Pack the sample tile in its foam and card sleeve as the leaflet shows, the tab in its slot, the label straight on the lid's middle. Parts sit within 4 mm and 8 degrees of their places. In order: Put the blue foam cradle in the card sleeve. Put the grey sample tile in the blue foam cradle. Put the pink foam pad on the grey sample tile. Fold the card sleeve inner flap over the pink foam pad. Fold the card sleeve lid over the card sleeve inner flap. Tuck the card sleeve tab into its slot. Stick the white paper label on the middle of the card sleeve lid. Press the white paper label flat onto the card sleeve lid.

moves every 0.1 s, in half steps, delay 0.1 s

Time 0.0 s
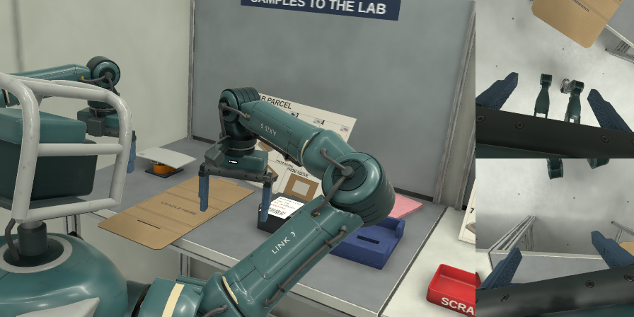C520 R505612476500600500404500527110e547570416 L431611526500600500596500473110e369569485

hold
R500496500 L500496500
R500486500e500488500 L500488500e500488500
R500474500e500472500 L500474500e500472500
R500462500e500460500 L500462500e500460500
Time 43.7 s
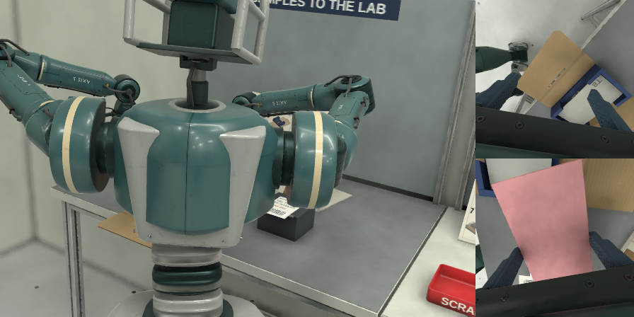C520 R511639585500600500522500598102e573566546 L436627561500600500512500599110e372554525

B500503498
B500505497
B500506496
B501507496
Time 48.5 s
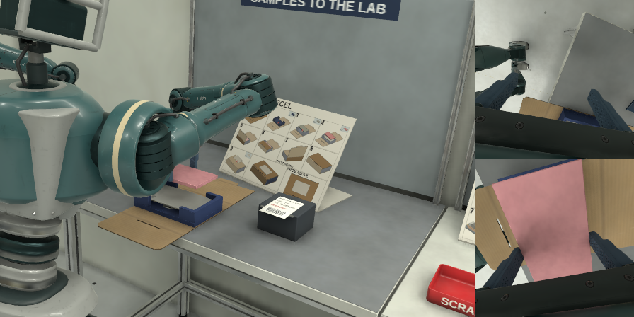C520 R468639591500600500553500585102e514566535 L390627593500600500544500590110e318554581

hold
R500504500
R498520500
R496538499
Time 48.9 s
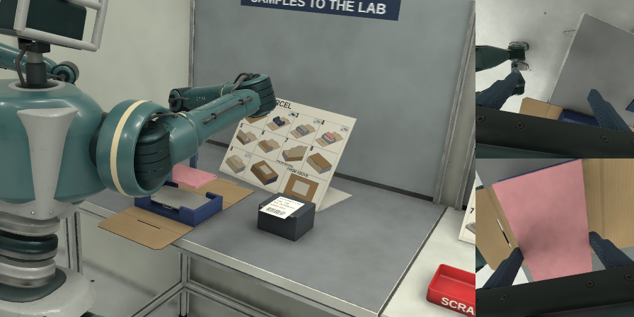C520 R468639591500600500553500585102e514566535 L390627593500600500544500590110e318554581

R497548497
R497546497
R496530499
hold
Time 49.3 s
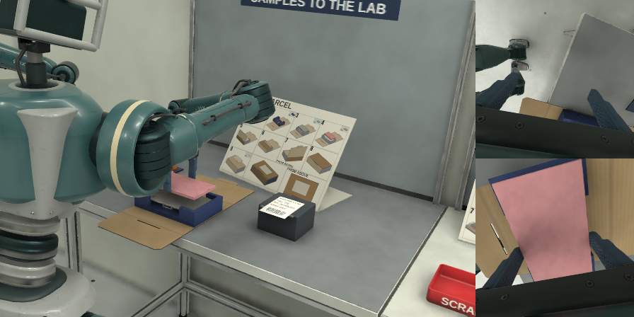C520 R467648591500600500553500585102e513571536 L390627593500600500544500590110e318554581

hold
hold
R503508497
R503518495
R503524497
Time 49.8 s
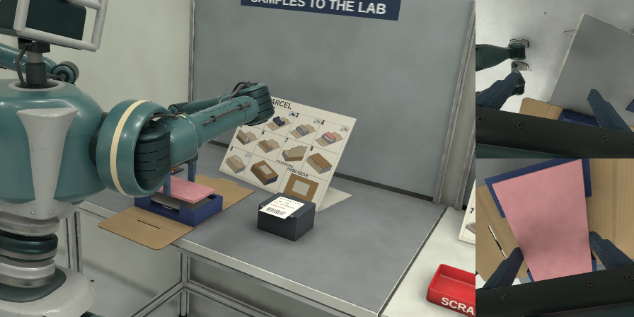C520 R467650591500600500553500585102e513572536 L390627593500600500544500590110e318554581

R502522498
R500518500
R500514500
hold
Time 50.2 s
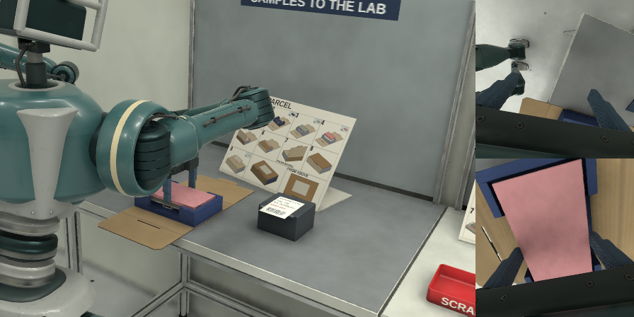C520 R468655590500600500553500585102e513574537 L390627593500600500544500590110e318554581

hold
hold
R500500500500500502508
hold
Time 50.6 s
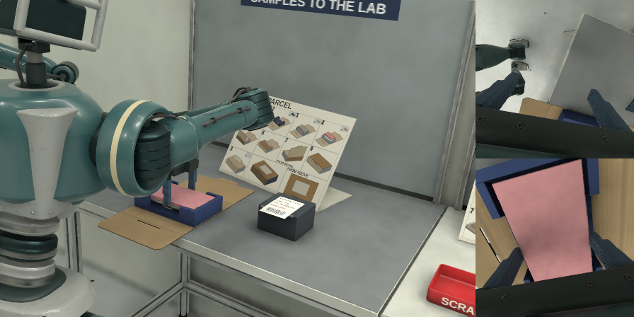C520 R468655590500600500553500585102e513575537 L390627593500600500544500590110e318554581

R500500500500500500500
hold
hold
hold
R500474500 L540514468500500500485
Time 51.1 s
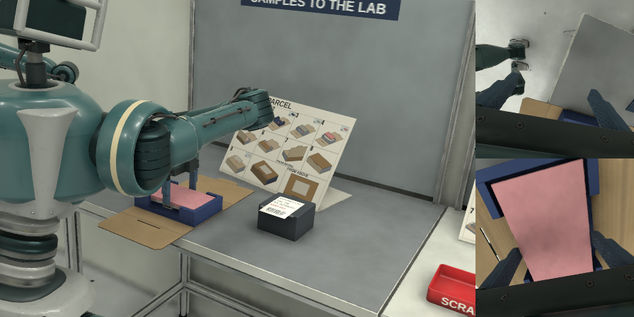C520 R468655590499600500553500585110e514575537 L390627593500600500544500590110e318554581

R500448500500500500485 L581530438502500498500
R503434503500506500500 L599536423e612478539
R505436505500512500500 L599536421503500497500e624480531
R508456512500528500500 L597536421503500497500
